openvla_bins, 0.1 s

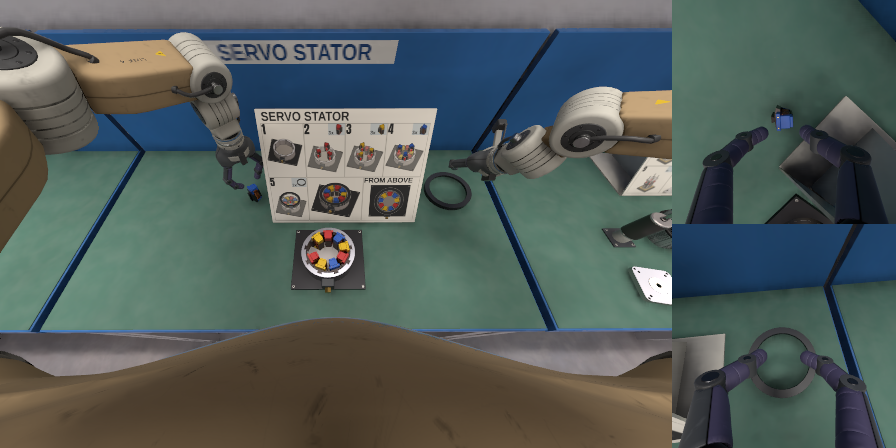R 357 -153 613, 9 -14 99, 99 13 -8, 38, tips 0 -28 146, 0 27 147. L -248 -125 636, -8 42 91, 74 -59 33, 36, tips 0 26 146, 0 -26 147. Base. Head 0 60. Camera 580, 0 -50 -87

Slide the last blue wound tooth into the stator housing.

128 128 128 128 128 128 77 128 128 128 128 128 128 128 131 135 128 128 128 72 128 128 128 128 128 128 128 128 128 128 128
